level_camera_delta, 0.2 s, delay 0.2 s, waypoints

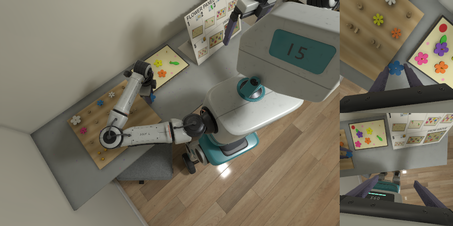R 277 556 545, 0 100 0, 90 0 43, 128. L -125 865 422, 0 100 -1, 9 1 100, 53. Base. Camera 930, -2 94 35, 100 2 0

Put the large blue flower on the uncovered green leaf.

R499501500500500500500 L542500592501510500491 B499500500
